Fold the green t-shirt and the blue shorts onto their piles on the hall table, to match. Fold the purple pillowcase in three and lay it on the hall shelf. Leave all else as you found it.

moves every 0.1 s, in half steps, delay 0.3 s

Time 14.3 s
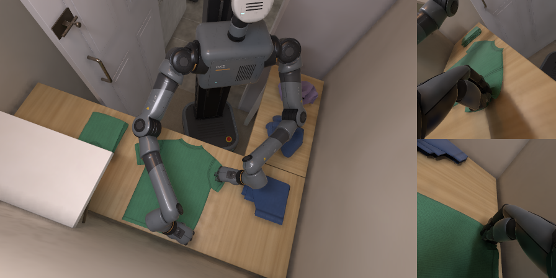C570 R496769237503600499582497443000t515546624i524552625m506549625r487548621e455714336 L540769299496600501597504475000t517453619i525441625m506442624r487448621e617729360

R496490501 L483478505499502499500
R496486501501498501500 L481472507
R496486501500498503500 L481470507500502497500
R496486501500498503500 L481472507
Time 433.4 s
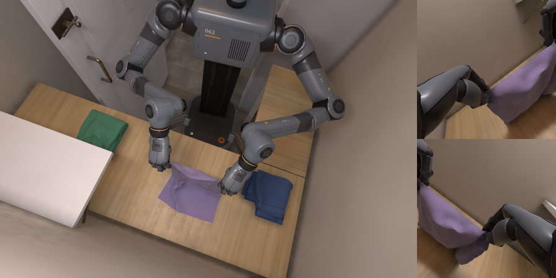C570 R478709299512598486480489403000t514545623i524553625m506553626r487547621e433707397 L530708281483598495546512588000t517458624i524448625m506451624r487452621e628683347

R513544540507500499500 L513544540506500497500
R513544540507500499500 L513544540506500497500
R514544539507500499500 L512542539506500497500
R512544536507500499500 L510540537506500497500
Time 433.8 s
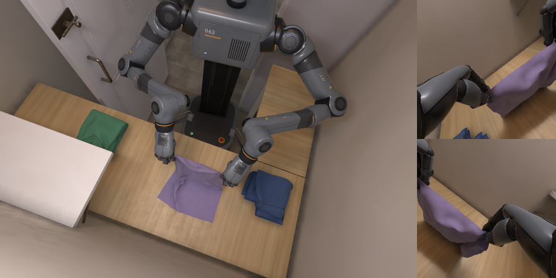C570 R482717308513599491480493402000t514545623i524553625m506553626r487547621e434711404 L533717290485599500547507588000t517458624i524448625m506451624r487452621e632685352

R512542533507500499500 L510538534506500497500
R512538530506500497500 L510538531506500497500
R510534529504500499500 L510536529504500496500
R509532524504500499500 L511532526503500497500
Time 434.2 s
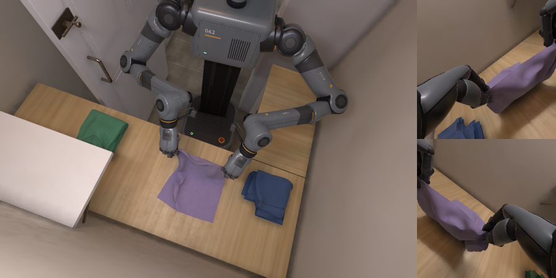C570 R484725317514599496480498402000t514546623i524553625m506553626r487547621e434714411 L536724298487599504547503588000t517458624i524448625m506451624r487452621e636687356

R507528519504500499500 L509528521504500499500
R507524516 L505524517
R504518510503500500500 L504520510501500499500
R501514507 L503514506501500499500
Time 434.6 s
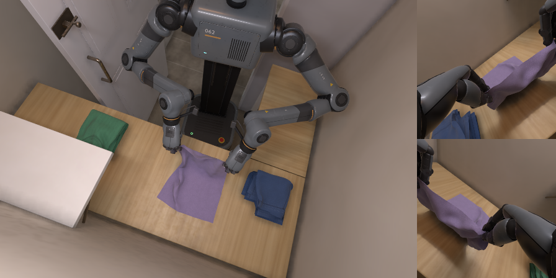C570 R487731323516599499480502402000t514546623i524553625m506553626r487547621e435716416 L538730305489599507546499589000t517458624i524448625m506451624r487452621e638688360

hold
hold
L500508500
hold
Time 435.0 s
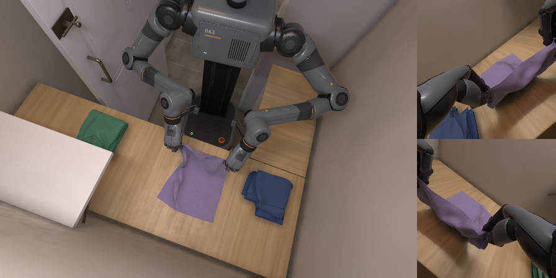C570 R487733325516599500480503402000t514546623i524553625m506553626r487547621e435716418 L539732307489599508546498588000t517458624i524448625m506451624r487452621e639689361

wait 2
R503510503 L501508501
R503510506501498501500 L501510504501502499500
R501512510503498500500 L504512510504502499500
R502514514506496500500 L507516513506500497500
R504516519506494500500e491494505 L508518514506500497500
R505518520508494500500e491494505 L508520517506502497500
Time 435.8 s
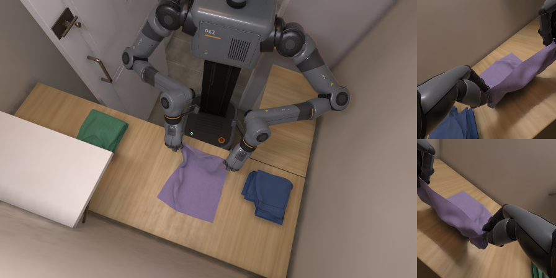C570 R488733326515599501481504402000t514546623i524553625m506553626r487547621e435716419 L539733307490599509547496588000t517458624i524448625m506451624r487452621e639689361

R506520521508494500500 L508520520507502496500
R508522523508494500500 L509522521507502496500
R506522524508494500500 L511522523507502496500
R508522526510494502500 L511522523507502496500
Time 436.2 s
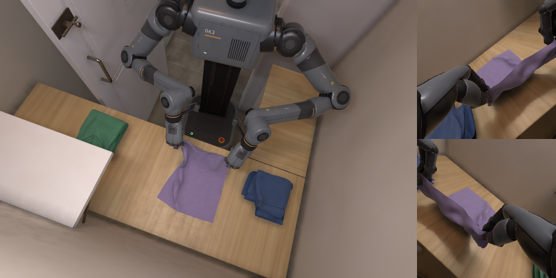C570 R489735330515599507485509402000t514546623i524553625m506553626r487547621e433715420 L541735311492599514548492587000t517458624i524448625m506451624r487452621e640688362

R506522524510494502500 L509520521507502496500e506490500
R506520521508494500500 L508520520507502496500
R504518519506494500500 L507518516504502496500
R502518514506494500500 L505516514504500496500
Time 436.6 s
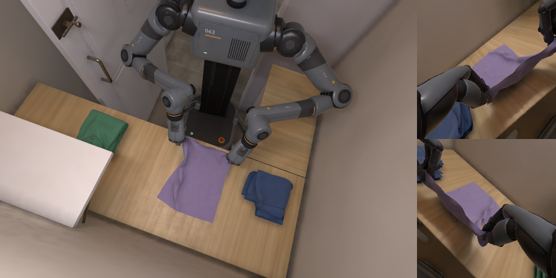C570 R490738336514598514489515402000t514546623i524553625m506553626r487547621e433715422 L543738316495598519549485586000t517458624i524448626m506451624r487452621e642687364

R501516510 L504514510
R500512506503498500500 L500512506503500500500
L500510503
R500508500
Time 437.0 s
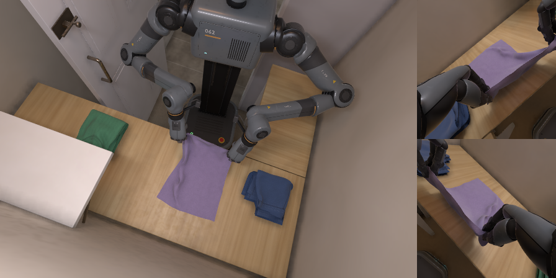C570 R491741340513597519494520402000t514546623i524553625m506553626r487547621e433715423 L545740320498597523548481585000t517458624i524448626m506451624r487452621e642686364

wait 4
R499510499 L499510499
R499514496500502500500 L499514496501500499500
R497518491501502499500 L497518491501498499500
R496520487503502497500 L498520489501498499500
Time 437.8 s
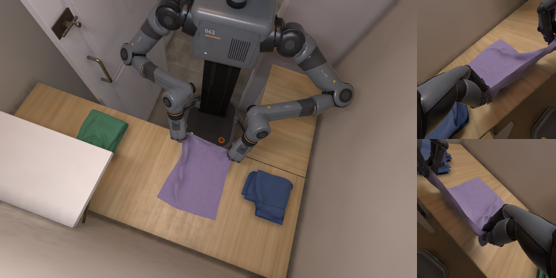C570 R491741340513597520494520402000t514546623i524553625m506553626r487547621e433715424 L545741320498597524549480585000t517458624i524448626m506451624r487452621e643686364

R495522486503504497500 L496522484501498499500
R496524484502504496500 L495524483501496499500
R496524484503504497500 L495524483503496497500
R496522484 L496524481
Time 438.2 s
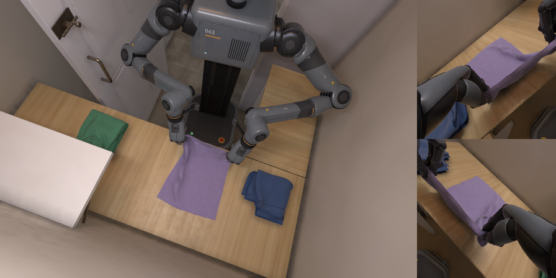C570 R490744338515597521493522403000t514546623i524553625m506553626r487547621e433715423 L544743318498597525548479585000t517458624i524447626m506451624r487452621e641688363

R496520481503502500500 L495522480503500500500
R495520480504502499500 L495518480504500499500
R494520476504502499500 L495518477503500497500
R492518471504502499500 L494518473503500497500
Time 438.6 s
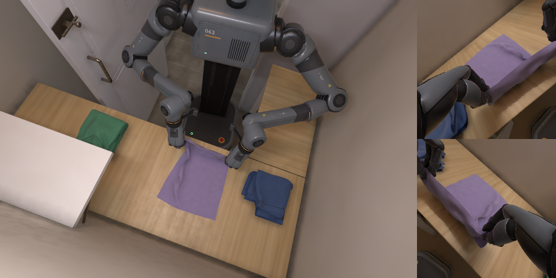C570 R490747334517596522491524403000t514546623i524553625m506553626r487547621e434716421 L543747314499596527546476586000t517458624i524447626m506451624r487452621e638690361

R491518470506502500500 L490516471506500497500
R491516470506502500500 L488516470506500497500
R491516470506502500500 L490518469506500497500
R491516470506502500500 L492518471506500497500
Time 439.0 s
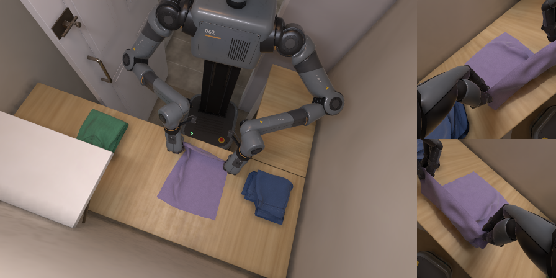C570 R488749329518595526489528404000t514546623i524553625m506553626r487547621e435716417 L542749309501595530545473585000t517458624i524447626m506451625r487452621e634691358

R492518471504502499500 L492518474
R491520473504502499500 L491518473503500497500
R491520473506502500500 L492520474504500496500
R489522474506502500500 L491522473506500497500
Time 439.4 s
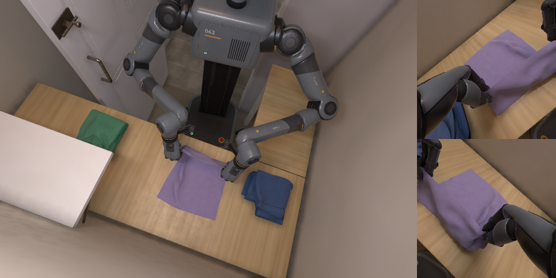C570 R486751322519594530488532406000t514546623i524553625m506553626r487547621e437716410 L540751302503594534545468584000t517458624i524447626m506451625r487452621e629692353

R491526476504502499500 L491526473
R491530476504502499500 L489528474503500497500
R491530476506502500500 L492530477504500496500
R489528474506502500500 L494530476506500497500
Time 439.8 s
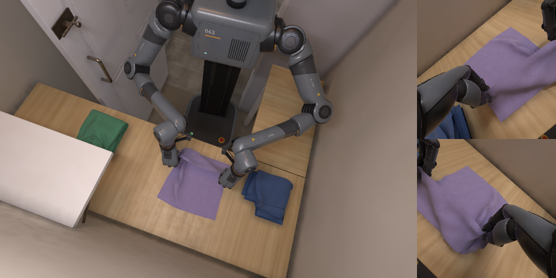C570 R484755316520592533487536408000t514546623i524553625m506553626r487547621e439715405 L538754296505592538544464582000t517458624i524447626m506451625r487452621e623693349

R492528474504502499500 L494532476504500499500
R494528479504502499500 L494530476503500497500
R493526481504502499500 L494526479503500497500
R495524486503502500500 L493522484
